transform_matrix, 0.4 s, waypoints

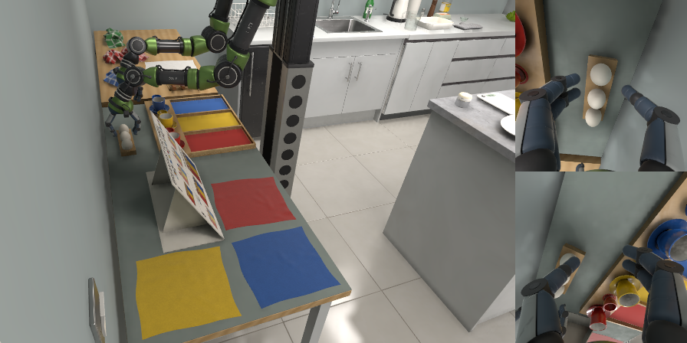R 571 -111 927, 0 0 -100, -77 -64 0, 61, tips 0 -40 145, 12 38 147, -12 39 146. L 597 103 898, 0 0 -100, 98 17 0, 59, tips 0 39 146, 12 -38 147, -12 -37 147. Base. Camera 505 1455 1685, -27 -76 -60, -96 28 8
right matrix: 0.641 -0.767 -0.003 0.571 -0.767 -0.641 0.004 -0.111 -0.005 0.000 -1.000 0.927; gripper: 0.061; thumb: 0.000 -0.040 0.145; index: 0.012 0.038 0.147; middle: -0.012 0.039 0.146
left matrix: -0.174 0.985 0.001 0.597 0.985 0.174 0.004 0.103 0.004 0.001 -1.000 0.898; gripper: 0.059; thumb: 0.000 0.039 0.146; index: 0.012 -0.038 0.147; middle: -0.012 -0.037 0.147
base: 0.000 0.000 0.000

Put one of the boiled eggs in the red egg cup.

right matrix: 0.641 -0.767 -0.003 0.570 -0.767 -0.641 0.004 -0.111 -0.005 0.000 -1.000 0.927; index: 0.012 0.039 0.147
left matrix: -0.174 0.985 0.001 0.597 0.985 0.174 0.004 0.102 0.004 0.001 -1.000 0.841; gripper: 0.060; middle: -0.012 -0.038 0.147
